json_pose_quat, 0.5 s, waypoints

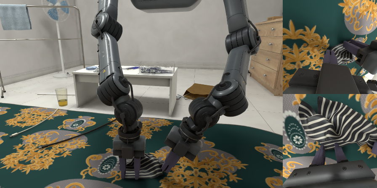R 487 -25 162, 7 1 -100, -17 98 0, 33. L 463 89 192, 7 -45 -89, -7 -89 45, 3. Base. Camera 977 156 584, -92 -26 -29, -27 96 -1
{"right": {"position": [0.487, -0.025, 0.162], "rotation": [0.036, -0.088, 0.995, 0.003], "gripper": 0.033}, "left": {"position": [0.463, 0.089, 0.192], "rotation": [0.232, 0.971, -0.028, 0.041], "gripper": 0.003}, "base": [0.000, 0.000, 0.000]}

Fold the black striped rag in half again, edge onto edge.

{"right": {"position": [0.488, -0.026, 0.159], "rotation": [0.034, -0.088, 0.996, 0.002], "gripper": 0.023}, "left": {"gripper": 0.006}}
